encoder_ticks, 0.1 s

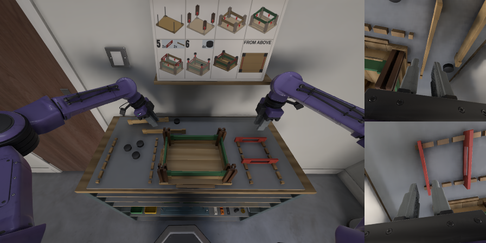R joints 112 63 72 92 -44 -111 -25, 531 -361 142, 0 0 -100, -100 2 0, 26. L joints 108 35 63 77 -28 -77 -40, 591 129 107, -1 -42 -91, 100 -2 0, 26. Torso joints 755. Base. Camera 131 -2 592, 69 -1 -72, -1 -100 0
3321,2759,2862,3091,1545,788,1761,26,3281,2448,2764,2929,1732,1175,1593,26,755,0,0,2048

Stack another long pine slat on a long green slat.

3322,2759,2862,3091,1547,787,1761,26,3234,2421,2772,2913,1698,1224,1580,26,754,0,0,2048
